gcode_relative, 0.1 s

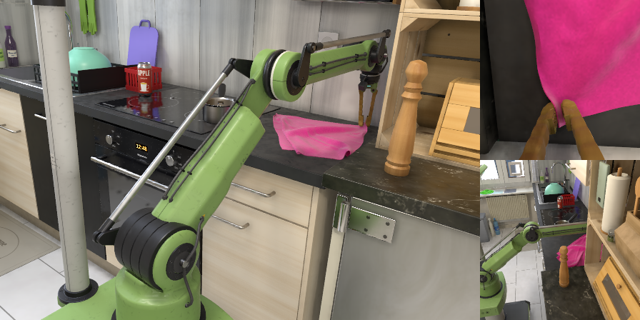R 1026 -66 925, 13 0 -99, -25 97 -4, 4. Camera -431 -527 1312, 76 54 -36, 59 -81 5

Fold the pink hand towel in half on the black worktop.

G91 G1 X-1.1 Y0.4 Z14.0 A0.0 B0.1 C-0.2 S31.0
